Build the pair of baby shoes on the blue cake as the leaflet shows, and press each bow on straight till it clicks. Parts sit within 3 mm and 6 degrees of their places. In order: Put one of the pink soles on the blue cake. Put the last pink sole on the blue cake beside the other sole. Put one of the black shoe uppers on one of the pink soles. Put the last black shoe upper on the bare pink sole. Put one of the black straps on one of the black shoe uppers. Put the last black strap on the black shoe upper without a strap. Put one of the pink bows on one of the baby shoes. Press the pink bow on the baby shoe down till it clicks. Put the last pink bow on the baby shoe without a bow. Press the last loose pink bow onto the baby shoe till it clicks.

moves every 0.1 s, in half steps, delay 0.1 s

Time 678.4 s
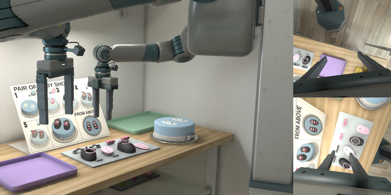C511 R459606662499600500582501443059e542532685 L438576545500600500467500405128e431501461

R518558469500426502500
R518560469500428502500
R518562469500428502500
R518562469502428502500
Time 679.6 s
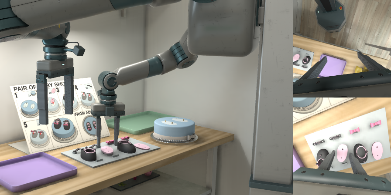C511 R465630652498600499595502531059e543538681 L438576545500600500467500405128e431501461

hold
R502498500
R504498499
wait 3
R500506500
R500514500
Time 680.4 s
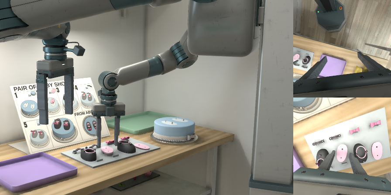C511 R465630652498600499595502530059e543538681 L438576545500600500467500405128e431501461

R500518500500498500500
R500518500
R500514498
R500510500
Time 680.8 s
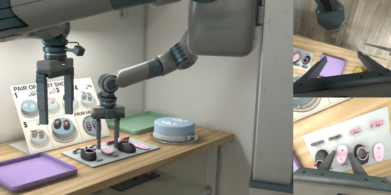C511 R465634652498600499595502531059e542539680 L438576545500600500467500405128e431501461

R502506500
hold
hold
R502498498502500500481
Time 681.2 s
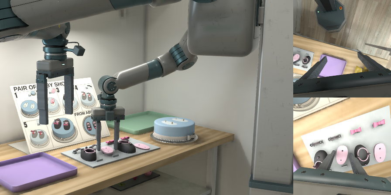C511 R465635652498600499595502531059e542539679 L438576545500600500467500405128e431501461

hold
R500496498
hold
R500494500
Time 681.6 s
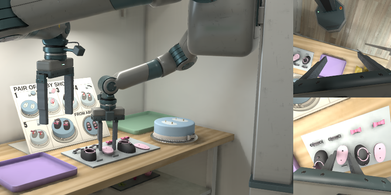C511 R465635652498600500595502531045e542539679 L438576545500600500467500405128e431501461

R502478500
R502460500
R502450500
R502454498
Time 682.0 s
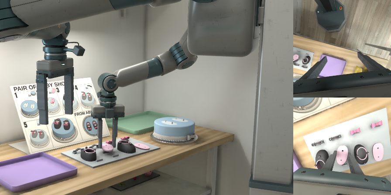C511 R465631653498600500595502531045e542538680 L438576545500600500467500405128e431501461

R502468498
hold
hold
hold
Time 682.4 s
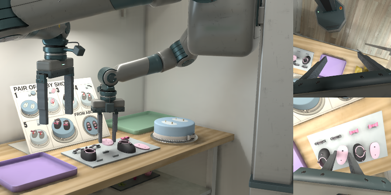C511 R465626652498600500595502531045e543536682 L438576545500600500467500405128e431501461

hold
R513488508500510500500
R527478521498522500500
R549472538498542500500
R565470552498558500500
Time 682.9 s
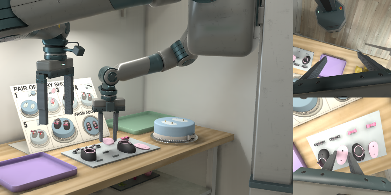C511 R466625654498600500596502527045e544535683 L438576545500600500467500405128e431501461

R579474562500570500500
R583476568500574498500
R585478568500576498500
R586480570500576498500
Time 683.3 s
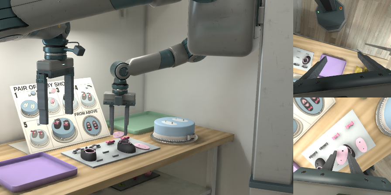C511 R478621663498600500600502491045e557531689 L438576545500600500467500405128e431501461

R587480567500576498500
R587482567500576500500
R585482568500576500500
R585484568500576500500
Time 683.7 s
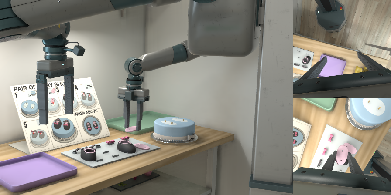C511 R492618675499600501586501449045e572524694 L438576545500600500467500405128e431501461

R585484568500576498500
R587484567500576498500
R587486567500576498500
R587486567500576500500
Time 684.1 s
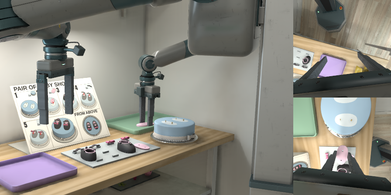C511 R506616687499600501555501417045e584515697 L438576545500600500467500405128e431501461

R586488570500576500500
R586488570500576500500
R586488570500576498500
R586490570500576498500
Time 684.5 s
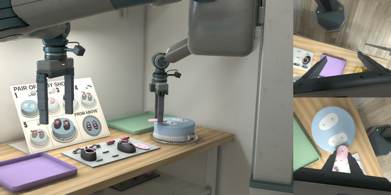C511 R520614699500600501514501401045e594503700 L438576545500600500467500405128e431501461

R586490570502576500500
R585494568502576500500
R581496564502572500500
R572500557502564500500
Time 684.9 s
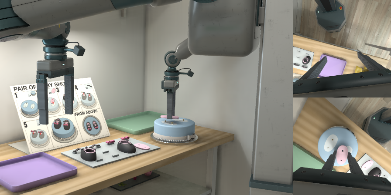C511 R534613711501600501470501405045e599491701 L438576545500600500467500405128e431501461

R556506543500548500500
R540508529500534500500
R524506515
R513502506502508500500
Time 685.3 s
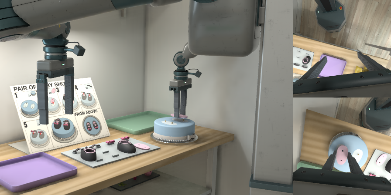C511 R544614719501600500441501419045e601485701 L438576545500600500467500405128e431501461

hold
hold
hold
hold
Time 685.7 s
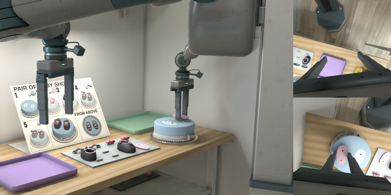C511 R546615720501600501439501421045e601485701 L438576545500600500467500405128e431501461

hold
R499496496
R499496494
hold
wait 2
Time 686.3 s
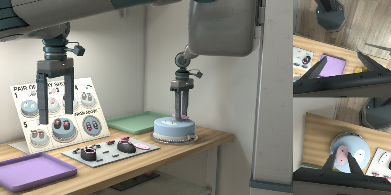C511 R545615720501600501439501421045e601485701 L438576545500600500467500405128e431501461

R500502500500502500500
R500504502
R500508500
R500508500
R500510498
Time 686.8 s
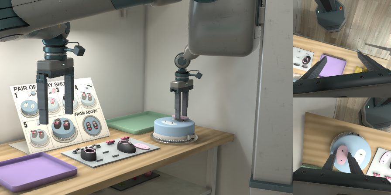C511 R545616720501600501438501422045e601486701 L438576545500600500467500405128e431501461

R500510498
R502510498
R502508498
hold
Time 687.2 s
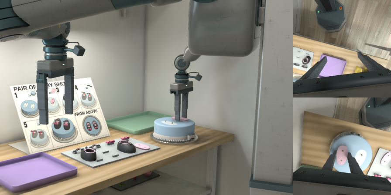C511 R545618720501600501438501422045e601489701 L438576545500600500467500405128e431501461

hold
hold
R502498498500500500514
R502498498500500500512
hold
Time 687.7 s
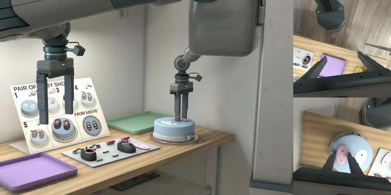C511 R545618720501600501438501422045e601489701 L438576545500600500467500405128e431501461

hold
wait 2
R497484494
R492474487500502500500
R474468469500504500500
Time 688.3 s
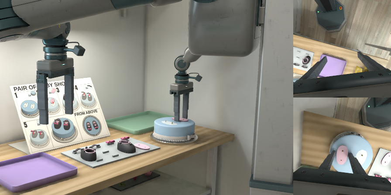C511 R545618720501600501438501422057e601489701 L438576545500600500467500405128e431501461

R453474446500508500500
R432482424500510500500
R420490411500512500504
R413494406500512500500
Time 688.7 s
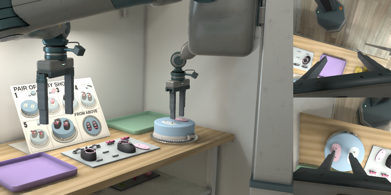C511 R539614713501600501435501424057e600489701 L438576545500600500467500405128e431501461

R411500403500512500500e467580492
R409506403500512502497
R411512403500512502500
R413520402498512502500
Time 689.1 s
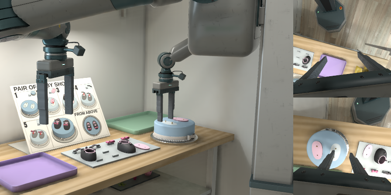C511 R524614698501600501430502429058e595501700 L438576545500600499467500405128e431501461

R413526404498512500500
R416538408500512500500
R423550415500512500500
R437562430500510502500
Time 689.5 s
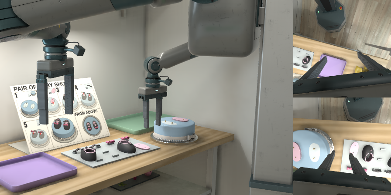C511 R509619682501600500425501434058e586518696 L438576545500600500467500405128e431501461

R453564446
R473558465
R488544481
R497526492
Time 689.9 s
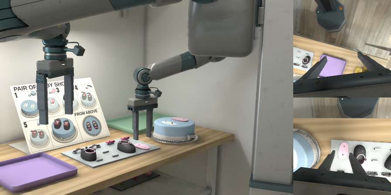C511 R500629672501600500422500437058e578532689 L438576545500600500467500405128e431501461

hold
hold
hold
R502496498500502500500
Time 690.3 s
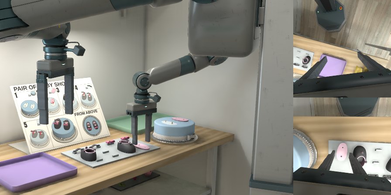C511 R499633672500600500422500437058e577535688 L438576545500600500467500405128e431501461

hold
hold
hold
R500506500
R500512502
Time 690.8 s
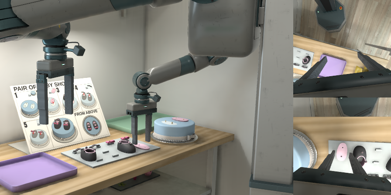C511 R499633671501600500422500438058e577534688 L438576545500600500467500405128e431501461

R500518502
R500518500
R500514498
R502510498
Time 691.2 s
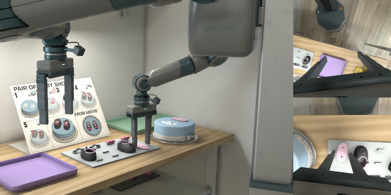C511 R499636672501600500422500438058e577536687 L438576545500600500467500405128e431501461

R502506498
hold
hold
R502498498500500500481
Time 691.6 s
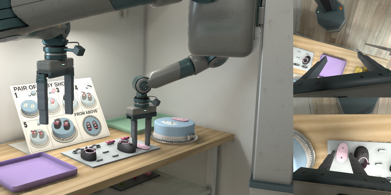C511 R499637672501600500422500438058e576537686 L438576545500600500467500405128e431501461

hold
hold
hold
R502494500
R500478500
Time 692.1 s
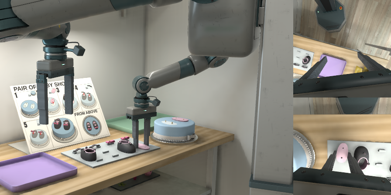C511 R499637672501600500422500438045e576537686 L438576545500600500467500405128e431501461

R500460500
R500450498
R502452498
R502466498
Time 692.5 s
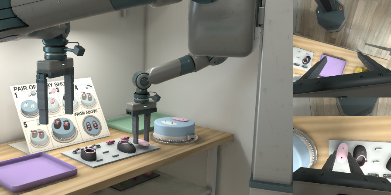C511 R499632672501600500422500438045e577534688 L438576545500600500467500405128e431501461

hold
hold
hold
hold
R504484501502490500500
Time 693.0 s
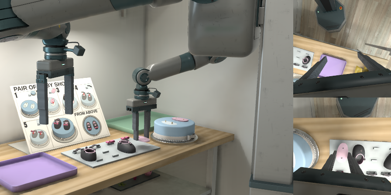C511 R499629672501600500422500438045e578533689 L438576545500600500467500405128e431501461

R507472507502478500500
R514464514500458502500
R521464520500444500500
R527468523498432500500
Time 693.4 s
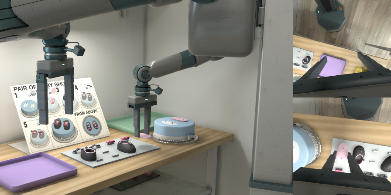C511 R500625674500600500432500427045e578530691 L438576545500600500467500405128e431501461

R529470524500428500500
R530474526500424500500
R527476525500424500500
R527480525500424500500
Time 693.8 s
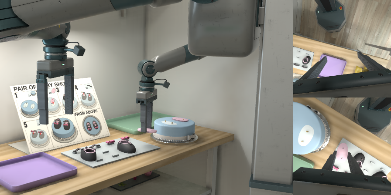C511 R505620678500600500468500405045e582522695 L438576545500600500467500405128e431501461

R527482525500424500500
R527484525500424500500
R527484525500424500500
R528484527500424500500
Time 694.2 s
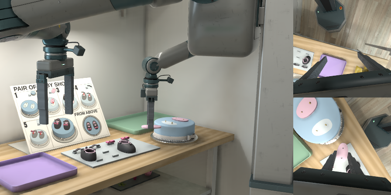C511 R509618683500600500511500401045e585515698 L438576545500600500467500405128e431501461

R528486527500424502500
R530486526500424500500
R527488525500424502500
R527488525502424500500
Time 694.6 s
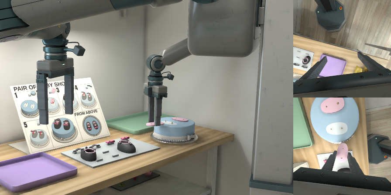C511 R514616687500600500553500415045e588508699 L438576545500600500467500405128e431501461

R527488523502424500500
R529488524502424500500
R527488525500424500500
R530490526500424500500
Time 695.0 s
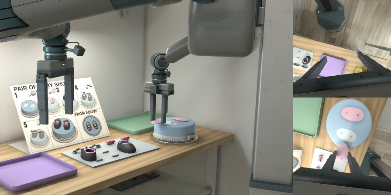C511 R518614692500600500584501446045e590503701 L438576545500600500467500405128e431501461

R529492524500424500500
R527492525500424502500
R527492525500424502500
R527494525500424500500
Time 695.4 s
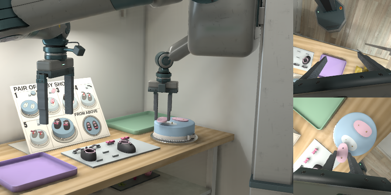C511 R523613697499600500599501487045e593498701 L438576545500600500467500405128e431501461

R530494526502424500500
R527496525502424500500
R528498527502426500500
R525500525500430500500
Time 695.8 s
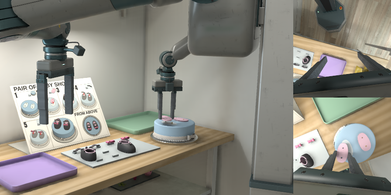C511 R527613701499600500595501531045e595494702 L438576545500600500467500405128e431501461

R525504521500436500500
R518506514500450500500
R513508510502466500500
R508506503502482500500
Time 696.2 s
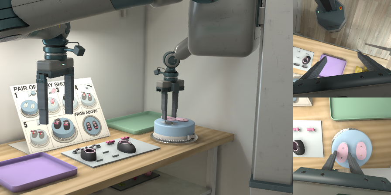C511 R531614705499600500579501562045e596491702 L438576545500600500467500405128e431501461

hold
hold
hold
R500500498498500502500
R500504500
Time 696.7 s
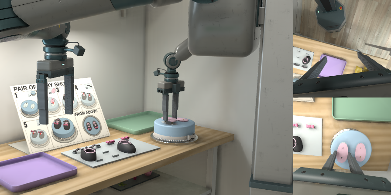C511 R531615706499600500575500566045e596492702 L438576545500600500467500405128e431501461

R502508500
R502510498500498500500
R502510498
R502510498
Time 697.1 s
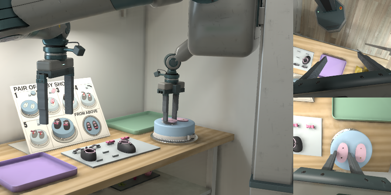C511 R531616706499600499575501566045e596492702 L438576545500600500467500405128e431501461

R502510498
R501508496
hold
R500500498
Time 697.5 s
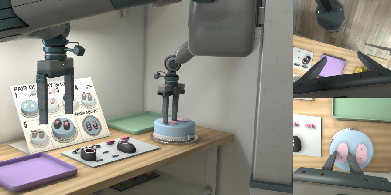C511 R531618706499600499575501566045e596494701 L438576545500600500467500405128e431501461

hold
hold
hold
R502496498500500500514
R502496498500500500512
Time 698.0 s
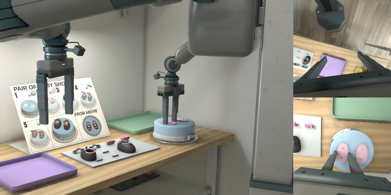C511 R531619706499600500575501566045e596494701 L438576545500600500467500405128e431501461

hold
hold
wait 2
R499484496
R493468491500502500500
